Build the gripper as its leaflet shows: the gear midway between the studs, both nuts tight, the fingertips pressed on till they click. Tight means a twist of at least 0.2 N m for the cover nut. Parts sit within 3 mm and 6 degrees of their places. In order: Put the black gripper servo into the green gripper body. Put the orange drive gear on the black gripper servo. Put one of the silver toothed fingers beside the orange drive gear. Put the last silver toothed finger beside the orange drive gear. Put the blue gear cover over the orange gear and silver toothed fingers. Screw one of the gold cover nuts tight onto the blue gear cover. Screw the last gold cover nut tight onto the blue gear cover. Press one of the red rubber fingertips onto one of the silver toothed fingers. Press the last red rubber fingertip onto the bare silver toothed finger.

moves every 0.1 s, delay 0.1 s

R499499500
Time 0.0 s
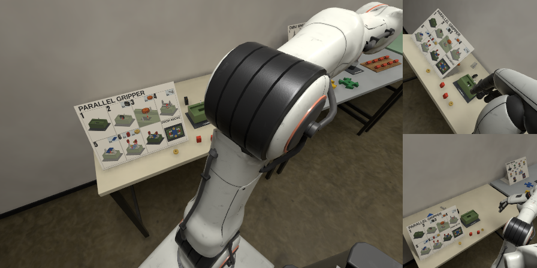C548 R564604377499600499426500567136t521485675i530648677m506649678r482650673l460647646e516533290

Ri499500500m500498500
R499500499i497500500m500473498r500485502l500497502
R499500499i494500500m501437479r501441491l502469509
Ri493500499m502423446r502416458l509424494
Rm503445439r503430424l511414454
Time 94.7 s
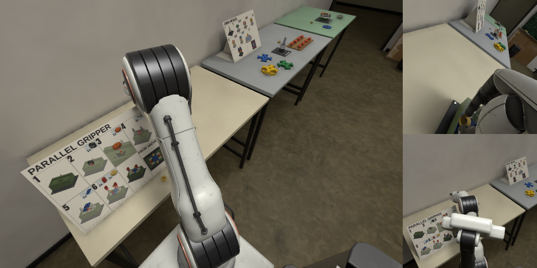C548 R461665431501600502577497564008t522545676i522585678m510564589r485561579l469560572e478550326

R500500498499524499500
hold
hold
hold
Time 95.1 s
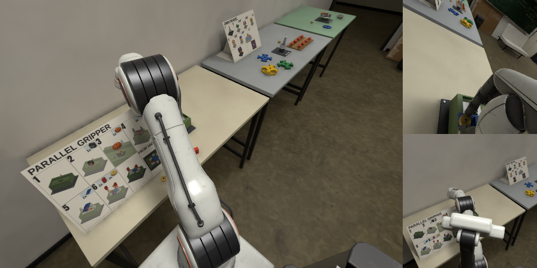C548 R461665430503600502592497539008t522545676i522585678m510564589r485561579l469560572e475555330

R498501515499485502500t500508498i501491498
R496501526498470503500t500503499i500497499
R497499510499467502500t501500500i500501500
R501498485500470501500t500497500i499508501
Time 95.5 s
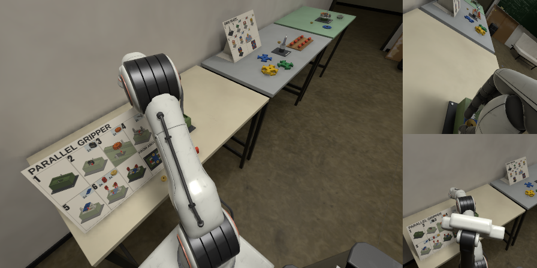C548 R459666437501600499578500563003t522547675i523580676m510564589r485561579l469560572e478552329

R510498485502471501500t499495501i499506501
R518498498502476501500t498497500i499505500
R511499505501496501500t498496500i499508501m500499502r500499502l500499502
R501499507500518501500t497496499i499511500m499501505
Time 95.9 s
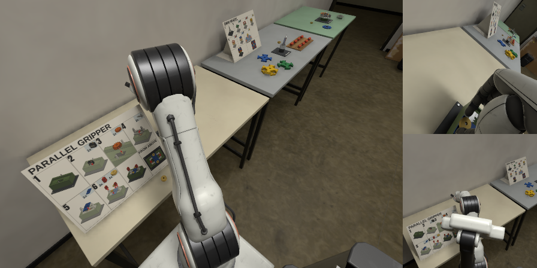C548 R463666433500600499551501586021t523533677i522588677m510564589r485561579l469560572e484545323

R498499510500528500500m499500507r500497509l501497507
R502499512500529500500t502501499i500505500m500496508r500498506l502496506
R512499510500530500500t503504499i500502500m500498509r500497506l501498507
R515499507500526499500t503507499r500498505l500500504
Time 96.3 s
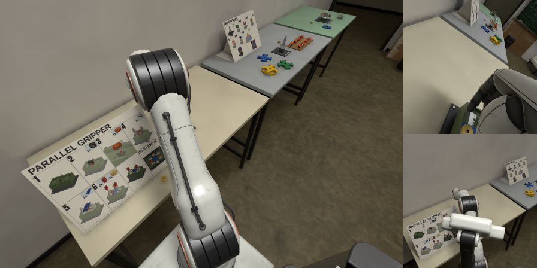C548 R463666437499600499580501560033t520525677i521598678m509561598r486558587l469556579e479553331

R498499506500505499500t501510499m500502505l500501504
R478499503500483499500t498511499m500500503r500500503
R477499487500472499500t498507499m500500503r500501502l501500502
R490499474501470500500t499501500r500501502l501499501
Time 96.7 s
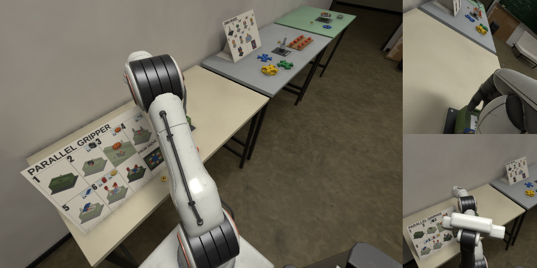C548 R460666438500600499579501561025t522534676i521599678m509562604r486556592l469556583e478553329

R510498482501470501500l501499501
R521498497501474501500t500499501r500500501
R513499505500495501500t500499501
R500499505500517501500
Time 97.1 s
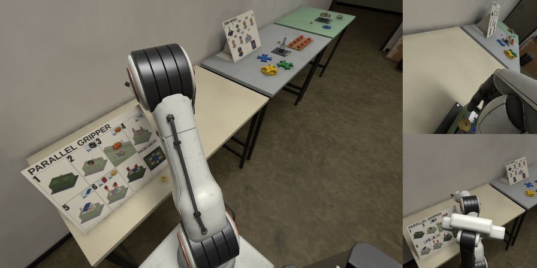C548 R463666433500600499551500586029t522531677i521599678m509562605r486557593l470555585e484546323

R496499509500528500500
R502499512500530500500t502506499
R512499510500530500500t502508499
R515499506500526500500t502510498
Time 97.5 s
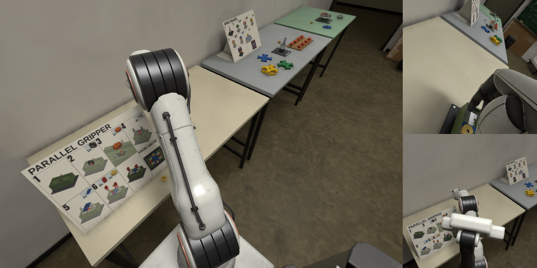C548 R463666437499600499580501560032t522527677i521599678m509562605r486557593l470555585e479553331

R498499505500505499500t499512498
R478499503500483499500t497512498
R477499488500472499500t497506499
R491499475501470500500t499498500
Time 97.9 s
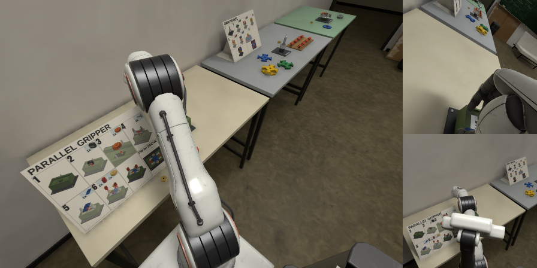C548 R459666438500600499579501561020t522539676i521599678m509562605r486557593l470555585e478553330

R510498481501470501500t500495501
R521498496501475501500t500495501
R513499504500495501500
R500499506500517501500t499501500
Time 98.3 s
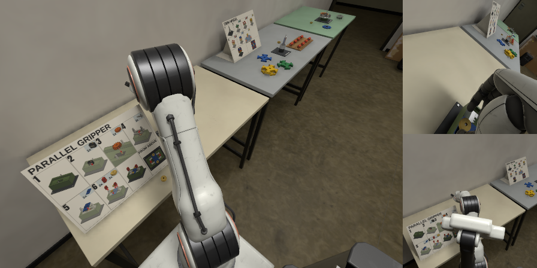C548 R463666433500600499551501586028t522531677i521599678m509562605r486557593l470555585e484546323

R496499509500528500500
R502499512500530499500t502506499
R512499510500530500500t502508499
R515499506500526500500t502510499
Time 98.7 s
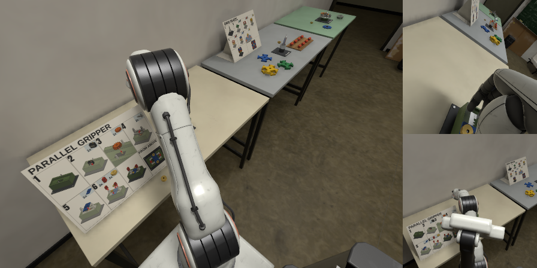C548 R463666436499600499577501564032t520527677i521599678m509562605r486557593l470555585e480551329

R498499505500505499500t499511499
R478500502500483499500t497511498
R478499487500472499500
R491498475501470500500t499498500
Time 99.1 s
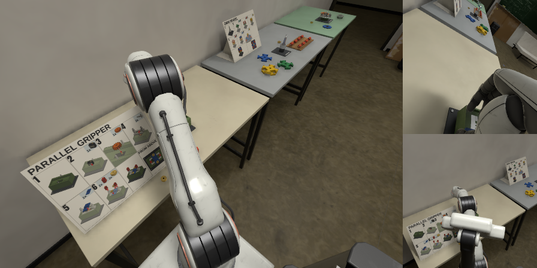C548 R460666438500600499579501562021t522538676i521599678m509562605r486557593l470555585e478553329

R510497482501471501500t500495501
R520498496501474501500t500495501
R512499504500495501500
R500499505500517501500
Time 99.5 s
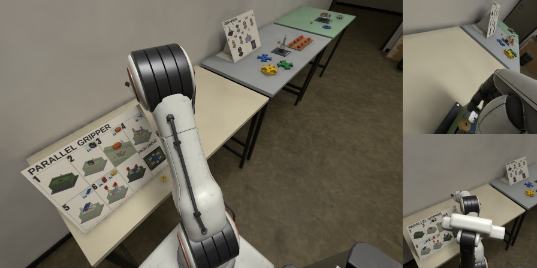C548 R463666433500600499550501586029t522530677i521599678m509562605r486557593l470555585e484546323

R497499509500528500500t500505499
R502500512500530500500
R512500510500530500500t501508499
R516499506500526499500t501510499
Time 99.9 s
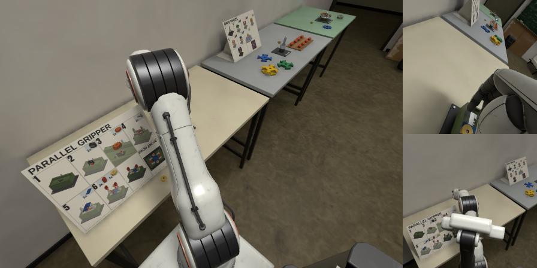C548 R463666437499600500580501560032t522528677i521599678m509562605r486557593l470555585e479553331

R498499505500506499500t499511499
R478499502500484499500t496512498
R477498487500472499500t497506499
R491498474501470500500t499498500
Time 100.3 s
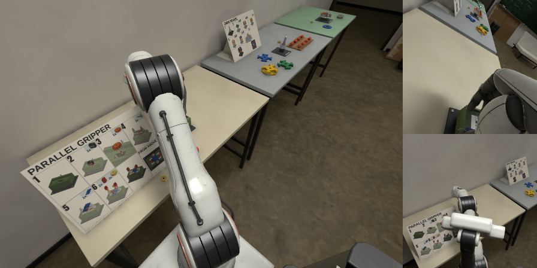C548 R460666438500600499579501561021t521539676i521599678m509562605r486557593l470555585e478553330

R510498481501470501500t500495501
R521498497501475501500
R513499505500495501500
R500499505500517501500t500502500
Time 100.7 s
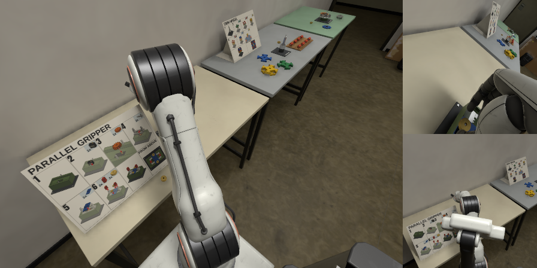C548 R463666433500600499551501586029t521530677i521599678m509562605r486557593l470555585e484546323

R496499509500528500500
R502499512500530500500t502506499
R512500510500530500500t502508499
R516500506500526499500t501510498
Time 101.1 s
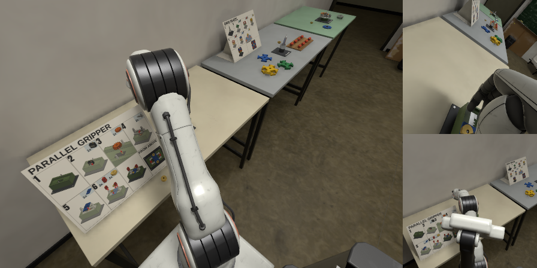C548 R463666437499600500580501560032t522527677i521599678m509562605r486557593l470555585e479553331

R498499505500506499500t499511498
R478499504500486499500t497511498
R479498501500485499500t498505499
R491499500t499498500
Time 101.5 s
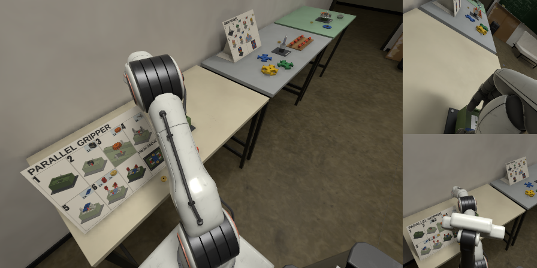C548 R460666439500600499581501558021t522538676i521599678m509562605r486557593l470555585e476555332

R499499500t499496501
Rt500496501
hold
Rt500499500
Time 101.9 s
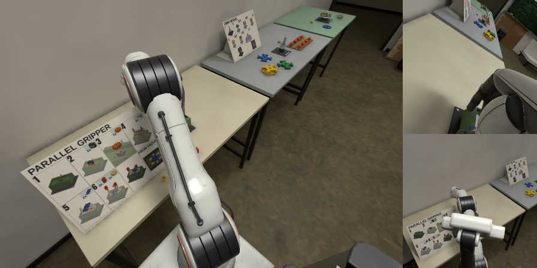C548 R459666439500600499580500560025t521535676i521599678m509562605r486557593l470555585e476555332

R500499491501493500500
R498499477501481500500
R505498476501473501500
R517498490500470501500
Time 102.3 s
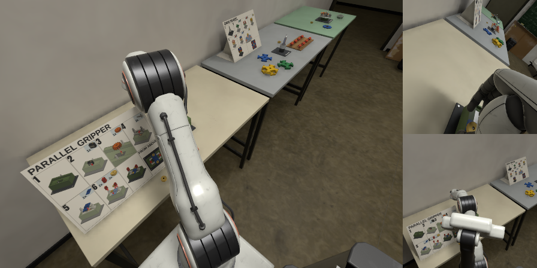C548 R459666433500600500563500577025t521534676i521599678m509562605r486557593l470555585e481548324

R519499502500483500500
R505499505500507501500
R497499507500524501500t500504500
R499499511500530500500t502506500
